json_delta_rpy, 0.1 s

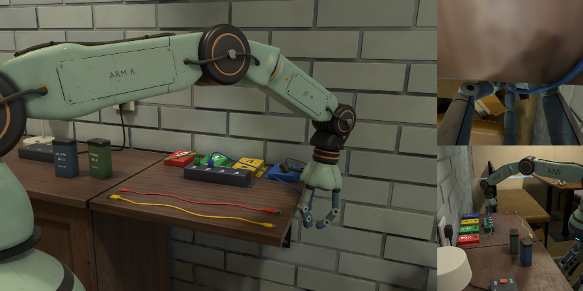R 440 -444 750, -11 11 -99, 77 -62 -15, 17, tips 0 -17 146, 15 8 146, -14 8 146. Base. Camera -418 -411 1159, 94 22 -26, 23 -97 1

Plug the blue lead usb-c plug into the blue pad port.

{}
